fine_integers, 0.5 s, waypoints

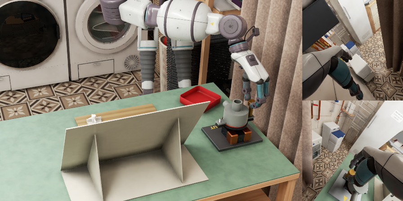R 851 156 144, -1 1 -100, 93 36 0, 25, tips 23 35 153, 34 81 155, 8 80 154. L 572 775 200, 0 0 -100, -100 0 0, 119, tips 21 13 152, 30 -130 154, 6 -130 154. Camera 2231 -367 1035, -84 11 -53, 12 99 2
85061,15594,14425,-17636,-25847,-72,2506,2276,3520,15290,3412,8101,15464,819,8032,15377,57206,77510,19952,-22214,22213,7,11900,2137,1348,15195,2995,-12956,15361,581,-13007,15449

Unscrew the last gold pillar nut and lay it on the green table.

85025,15702,13941,-22322,-22125,0,1799,2176,3820,15290,3387,7680,15371,903,7790,15360,57218,77565,19900,-22217,22217,2,11900,2136,1347,15195,2995,-12955,15362,581,-13006,15449
